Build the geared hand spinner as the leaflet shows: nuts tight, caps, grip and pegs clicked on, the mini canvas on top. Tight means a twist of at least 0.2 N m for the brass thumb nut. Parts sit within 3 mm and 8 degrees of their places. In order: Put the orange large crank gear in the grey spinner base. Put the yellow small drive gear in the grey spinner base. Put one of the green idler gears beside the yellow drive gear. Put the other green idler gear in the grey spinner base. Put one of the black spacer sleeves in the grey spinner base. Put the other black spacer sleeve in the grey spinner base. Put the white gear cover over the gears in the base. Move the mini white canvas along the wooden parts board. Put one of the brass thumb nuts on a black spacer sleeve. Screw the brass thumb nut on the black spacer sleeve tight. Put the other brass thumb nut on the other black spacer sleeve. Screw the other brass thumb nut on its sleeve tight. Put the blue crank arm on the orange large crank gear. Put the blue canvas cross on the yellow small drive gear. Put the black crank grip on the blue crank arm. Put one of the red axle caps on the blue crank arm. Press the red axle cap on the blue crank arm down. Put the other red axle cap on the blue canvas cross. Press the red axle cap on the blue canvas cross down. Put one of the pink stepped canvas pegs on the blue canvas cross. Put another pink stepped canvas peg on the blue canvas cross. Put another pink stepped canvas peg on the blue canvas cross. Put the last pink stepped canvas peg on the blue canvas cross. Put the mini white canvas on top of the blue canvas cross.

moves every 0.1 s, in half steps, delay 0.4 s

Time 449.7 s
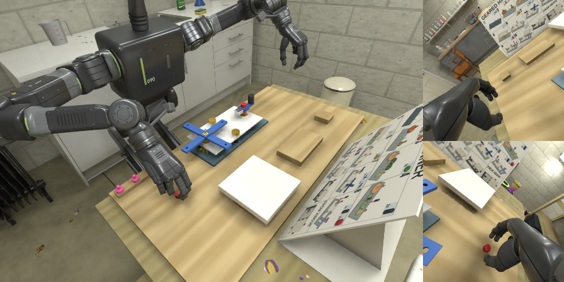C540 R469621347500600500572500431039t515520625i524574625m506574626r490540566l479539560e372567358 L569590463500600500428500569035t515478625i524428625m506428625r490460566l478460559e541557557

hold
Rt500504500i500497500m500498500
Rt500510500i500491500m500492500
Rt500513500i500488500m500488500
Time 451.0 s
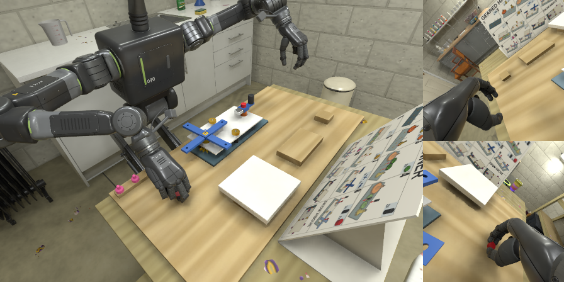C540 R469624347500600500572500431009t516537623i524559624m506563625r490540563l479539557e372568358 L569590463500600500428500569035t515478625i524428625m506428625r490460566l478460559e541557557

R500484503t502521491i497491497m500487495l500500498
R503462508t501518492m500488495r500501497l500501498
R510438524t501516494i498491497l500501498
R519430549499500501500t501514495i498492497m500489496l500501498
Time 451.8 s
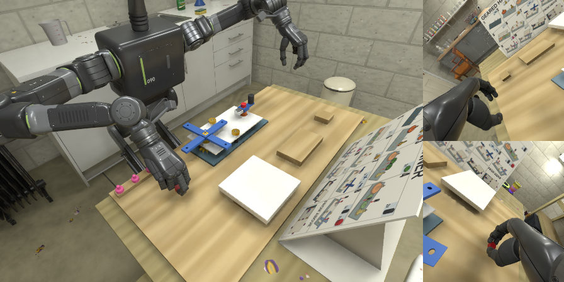C540 R471615350500600500572500431009t516536623i524558625m506563625r490541557l479541552e374565357 L569590463500600500428500569035t515478625i524428625m506428625r490460566l478460559e541557557

R539462594t501515494r499501499e576456499
R539464594
R539468594
R539474594
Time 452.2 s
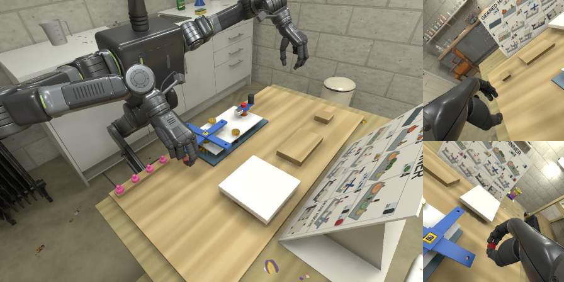C540 R477606367500600500572500431009t516536623i524558625m506562625r490542556l478542551e385559356 L569590463500600500428500569035t515478625i524428625m506428625r490460566l478460559e541557557

R533490580t501517494i498493497m500488495r500501500
R522512558i498492497
R510522530m500488494
Rt501518493i498493497
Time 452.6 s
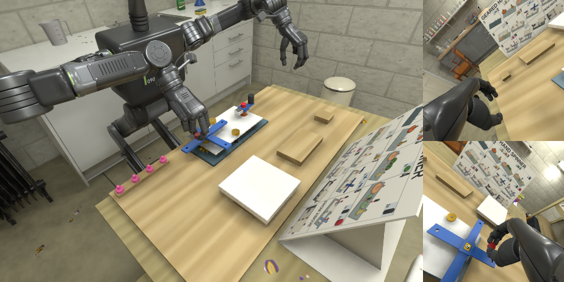C540 R485600384500600499572500431009t516536623i524558625m506562625r489542556l478542551e401551358 L569590463500600500428500569035t515478625i524428625m506428625r490460566l478460559e541557557

hold
R497498500
hold
Rt501520493m499488495
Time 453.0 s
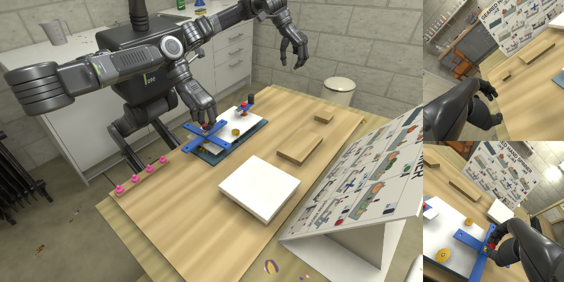C540 R488602392500600500572500430009t516536623i524557624m506562625r490543556l478542551e409550359 L569590463500600500428500569035t515478625i524428625m506428625r490460566l478460559e541557557

Rt501520492
hold
Ri498492497
Rt501518493
hold
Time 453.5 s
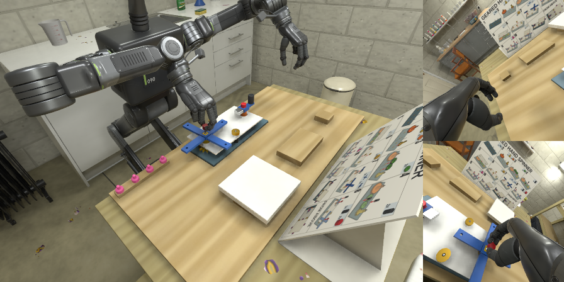C540 R488602392500600500572500431009t516536623i524557624m506562625r490543556l478542551e409550359 L569590463500600500428500569035t515478625i524428625m506428625r490460566l478460559e541557557

hold
R496498499
hold
hold
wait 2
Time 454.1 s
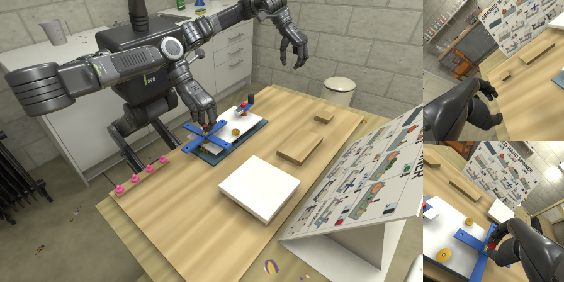C540 R488602392500600500572500431009t516536623i523558624m505562625r490543556l478542551e409550359 L569590463500600500428500569035t515478625i524428625m506428625r490460566l478460559e541557557

R496502501
R494506503t500517493i499493497m500487494
R494508503
R497508500
R497508500
R497508500t500519493i498493498
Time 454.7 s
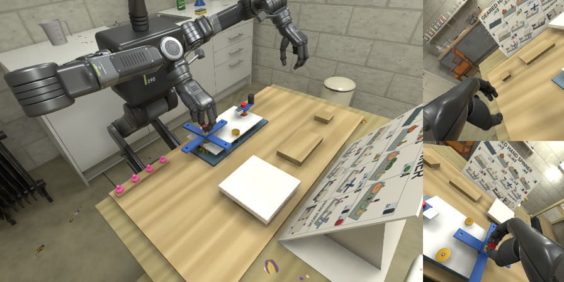C540 R488603392500600500572500431009t516536623i523558624m505562625r490543556l478542551e409551359 L569590463500600500428500569035t515478625i524428625m506428625r490460566l478460559e541557557

R497508500
R497506500
R497504500
hold
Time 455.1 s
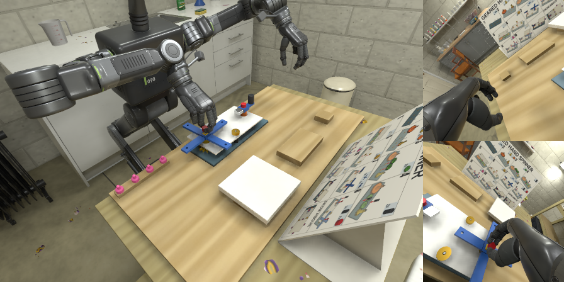C540 R488605392500600500572500431009t515536623i524557624m505562625r490543556l478542551e409552358 L569590463500600500428500569035t515478625i524428625m506428625r490460566l478460559e541557557

Rt501517494
hold
Rt501516494i499494497m501488494
Rt500508497i499497499m500494497
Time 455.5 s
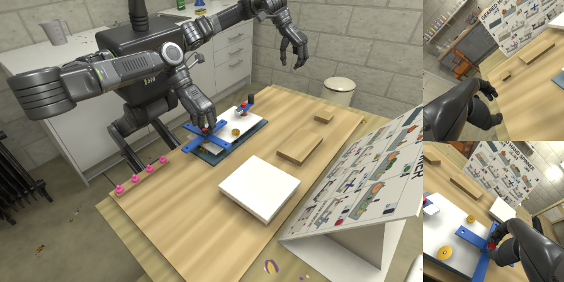C540 R488606392500600500572500431009t515536623i523557624m505562625r490543556l478542551e409552358 L569590463500600500428500569035t515478625i524428625m506428625r490460566l478460559e541557557

Rt500501500i500501500m499500500
Rt500499500m499501500
Rt500499500i500502500m500502500
Rt500499500i500502500m500502500
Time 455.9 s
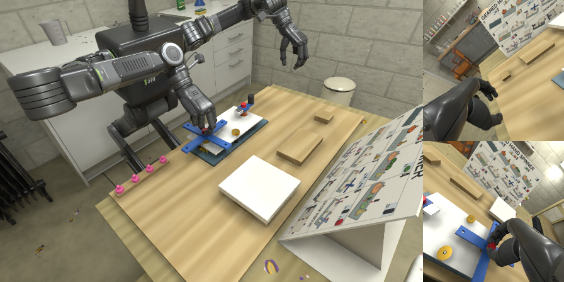C540 R488606392500600500572500431009t515535624i524557624m506562625r490543556l478542551e409552358 L569590463500600500428500569035t515478625i524428625m506428625r490460566l478460559e541557557

Rt500498500i500503500m500502500
Rt500491500i500510501m501507500r500498503l500499503
Rr500497504
Rt500493500m501503500r500498507l501498506
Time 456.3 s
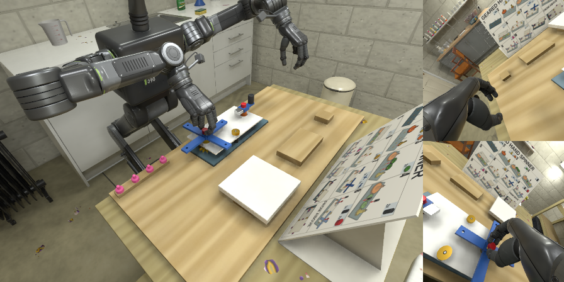C540 R488606392500600500572500431014t515533624i524559624m505564625r490543556l478542551e409552358 L569590463500600500428500569035t515478625i524428625m506428625r490460566l478460559e541557557

Rl500500503
R503490494i500501500r500500504l500500503
R510476484l500500502
R515476476r500500502
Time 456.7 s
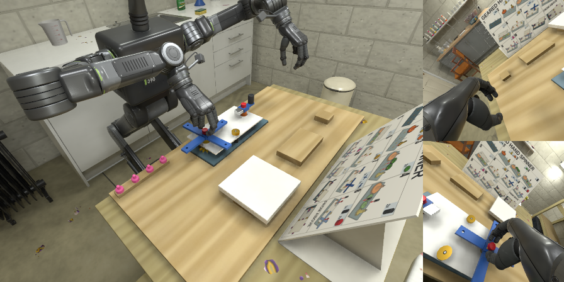C540 R488606392500600500572500431029t514526624i524569625m506571625r490541559l478541554e409552358 L569590463500600500428500569035t515478625i524428625m506428625r490460566l478460559e541557557

R520492472
R515510476l501500501
R508518486
R499522496t501501500l501499501
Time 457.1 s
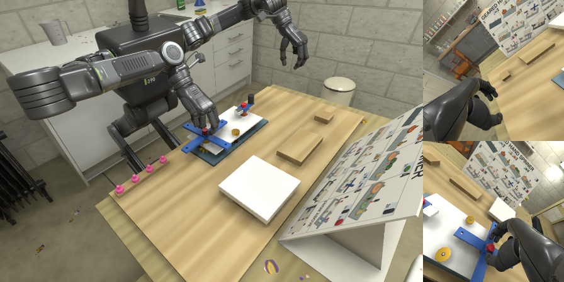C540 R489604391500600500572500431032t514524624i524570625m506570625r490540564l478540558e409551358 L569590463500600500428500569035t515478625i524428625m506428625r490460566l478460559e541557557

R497526497
R496530499t501504500
R497534497
R496536496t501505501
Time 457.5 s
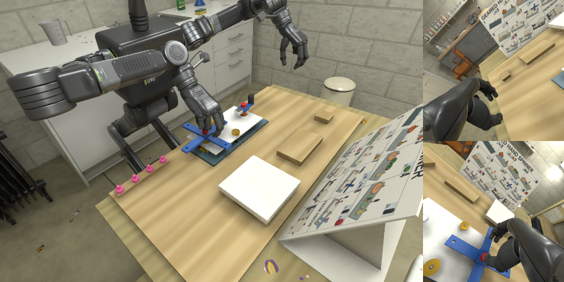C540 R492604387500600500572500431035t515520624i524570625m506570625r490540566l479540559e409553358 L569590463500600500428500569035t515478625i524428625m506428625r490460566l478460559e541557557

hold
Rt502505501
Rt502505501
hold
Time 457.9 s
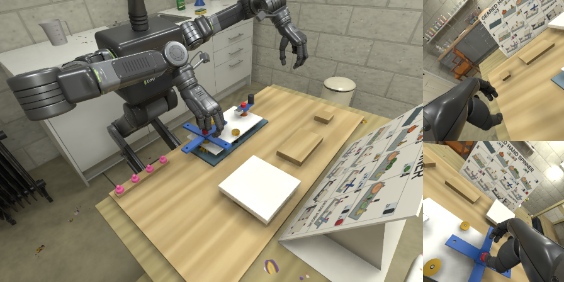C540 R492604388500600501572500431034t514521624i524570625m506570625r490540566l479539559e409553358 L569590464500600500428500569035t515478625i524428625m506428625r490460566l478460559e541557557

Rt503506501
hold
R496532496t503506500 L499500493t500502500i500498500m500497500
R496514496t503506500e497494500 L481502482
R491490492 L460504466
R470468476t503506499 L433506448t501501500
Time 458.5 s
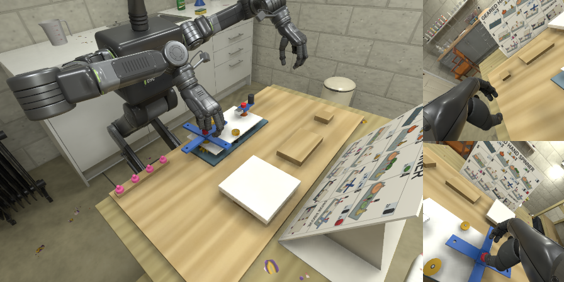C540 R492604387500600501572501431033t514522625i524570625m506570625r490540566l479539559e409553358 L568590464500600500428500569035t515478625i524428625m506428625r490460566l478460559e541557557

R443450461t501503499 L416508437500502500500
R416452448t499497499 L401508430e515452433
R402466443t498495500 L396508429t500501500
R398480438 L396510429500502500500
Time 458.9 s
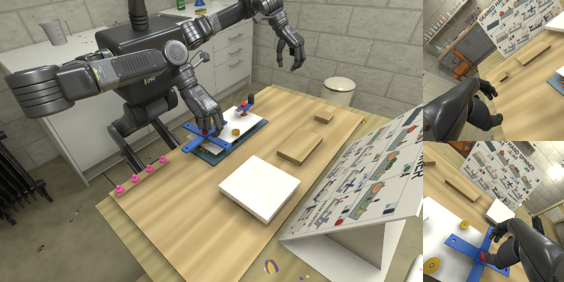C540 R491602386499600501572502431028t517527625i524570625m506570625r490540566l479539559e407551358 L563591458500600500428500569039t515480625i524426625m506425625r490460566l478460559e542554554

R399486434 L401510427500504500500
R401490436 L402512429
R401490436 L402512429e495452385
R399490437 L399512429500502500500e489454383
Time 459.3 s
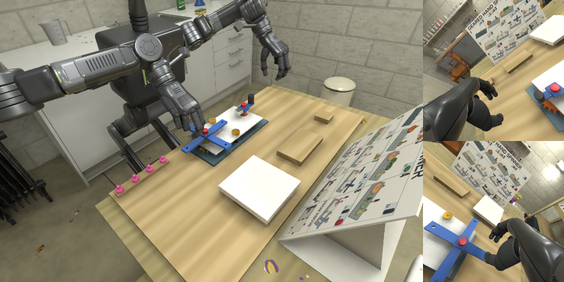C540 R474595375500600500572500431032t516524624i524570625m506570625r490540566l479539559e385553357 L544593445500600500429500570040t515481625i524426625m506425625r490460566l478460559e545545540

R401490438 L401510430500504500500e478458380
R402490437 L401512430e474468379
R403490438 L403512430499504501500e464476377
R403490438 L403510430e457480382
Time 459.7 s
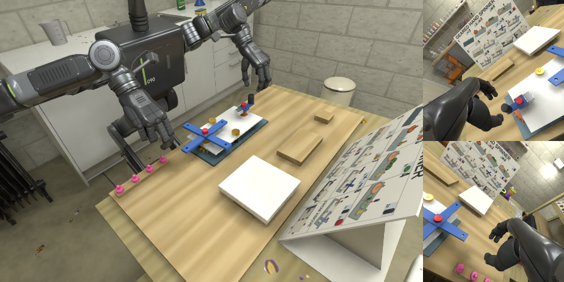C540 R455594363500600500572500431032t515523624i524570625m506570625r490540566l479539559e362561362 L526595431500600500430500571040t515481625i524426625m506425625r490460566l478460559e545536519

R402492440 L402512431499504501500e448484384
R401490438 L401510430
R401492438 L401510430500504500500
R406500441 L402512431
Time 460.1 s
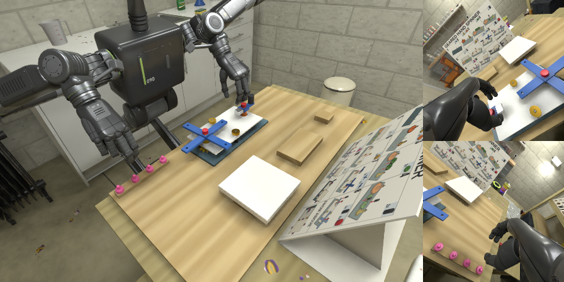C540 R437592350500600500572500431032t515523624i524570625m506570625r490540566l479539559e344569372 L507598417500600500432500573040t515481625i524426625m506425625r490460566l478460559e539531496

R418510447e468530538 L403512433e424504403
R442522462 L403512430497502500500e427520406
R469528480 L403510430497504500500e439552406
R489522494 L402514429e443584401
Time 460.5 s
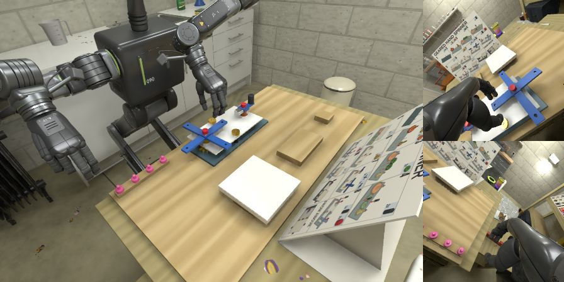C540 R418591338500600500572500431032t515523624i524570625m506570625r490540566l479539559e334575381 L488600403500600501433500574040t515481625i524426625m506425625r490460566l478460559e527530475

Re497506506 L405518431e439598406
L410528437e432592418
L420536444500502500500
L446544464e449558458
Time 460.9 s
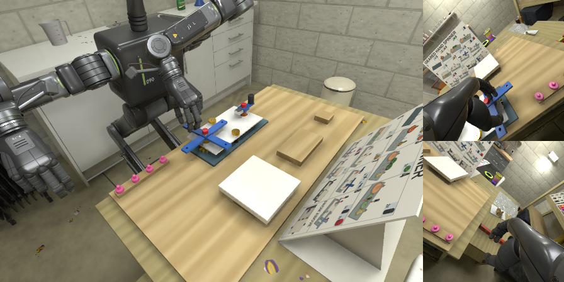C540 R410596333500600500572500431032t515523624i524570625m506570625r490540566l479539559e331578385 L470602389500600500435500576040t515481625i524426625m506425625r490460566l478460559e515538457

L473544482e474552475
L493530496e494538489
hold
hold
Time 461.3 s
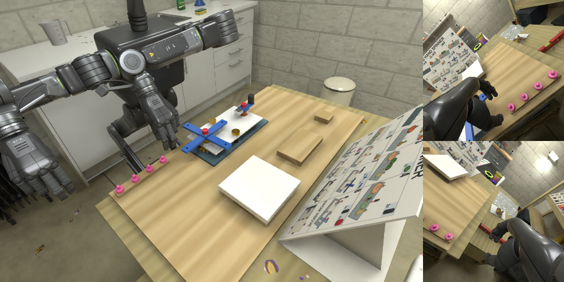C540 R410596333500600500572500431032t515523624i524570625m506570625r490540566l479539559e331578385 L455609378500600501435499576040t515481625i524426625m506425625r490460566l478460559e503552444

hold
hold
hold
R500498503
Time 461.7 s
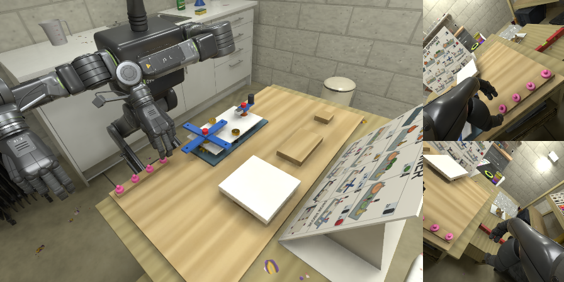C540 R410596333500600500572500431032t515523624i524570625m506570625r490540566l479539559e331578385 L454613377500600500435500576040t515481625i524426625m506425625r490460566l478460559e502557442

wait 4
R504496504 L503498506
hold
hold
L501498501
R500498503
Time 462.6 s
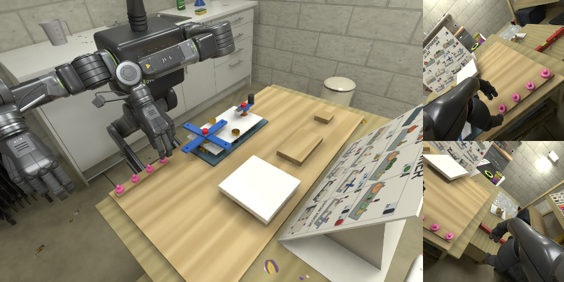C540 R410596333500600500572500431032t515523624i524570625m506570625r490540566l479539559e330578385 L454613377500600500435500576040t515481625i524426625m506425625r490460566l478460559e503557443

hold
L500508503
L500526503
L500540503e501544493
L501542501e504558493
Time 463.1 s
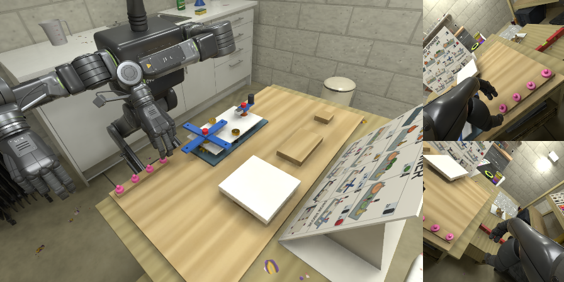C540 R410596333500600500572500431032t515523624i524570625m506570625r490540566l479539559e331578385 L454613378500600500435500576040t515481625i524426625m506425625r490460566l478460559e503557443

L501532501e503554494
hold
hold
L500498503
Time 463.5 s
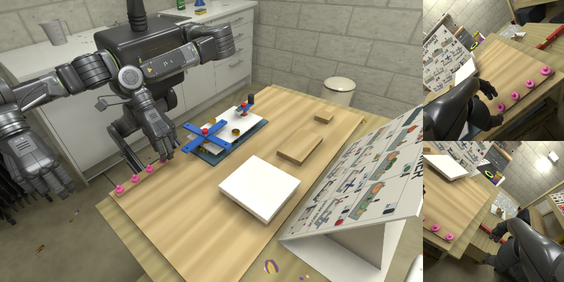C540 R410596333500600500572500431032t515523624i524570625m506570625r490540566l479539559e331578385 L454618378500600500435500576040t515481625i524426625m506425625r490460566l478460559e503563442

hold
Lt500497500i499502500m500502500
Lt500491500i499508500m500508500
Lt500487500i500512500m500512500
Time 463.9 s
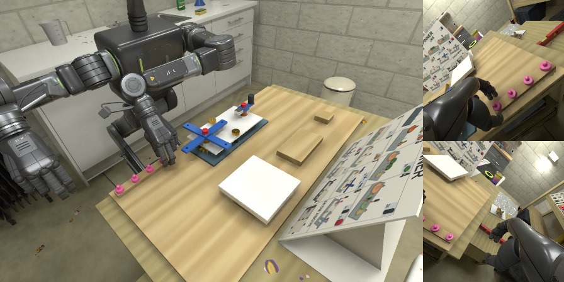C540 R410596333500600500572500431032t515523624i524570625m506570625r490540566l479539559e331578385 L454621378500600500435500576040t515481625i524426625m506425625r490460566l478460559e504567442

Lt500492500i500509500m500509500
Lt501491498i500505499m500504499r500500499
Lt502478492i498509497m499509496r500500497l501500498
Lt504467485i498515494m499514493
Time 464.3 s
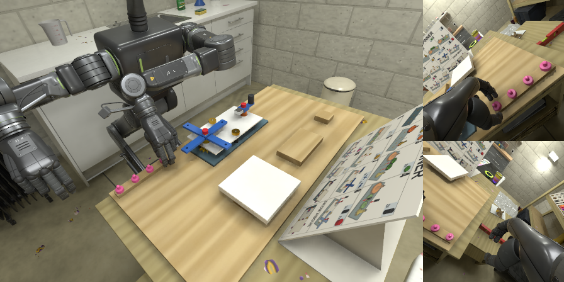C540 R410596333500600500572500431032t515523624i524570625m506570625r490540566l479539559e331578385 L454622378500600500435500576025t515473625i524433626m506433625r490460566l478460559e504567442

Lt504465483i497517493m499515493r500500497l501500497
Lt504466483i497519492m500516492r500500497
Lt504467484l501500498
Lt503469485i498518493m499514493r500500497l500500498
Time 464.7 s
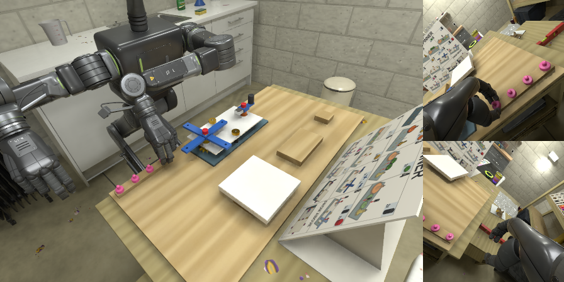C540 R410596333500600500572500431032t515523624i524570625m506570625r490540566l479539559e331578385 L454622378500600501435500576012t516466623i523438625m506439624r490460563l479460558e504567442

Lt503472487i498516494m498513494l500500498
Lt502475489i498513495m499511495r500499497l500500498
Lt502478491i498511496m500509496l500499498
Rt500496500i500504500m500504500 L503496500t502481493i498510497m500508497r500499498l500499498
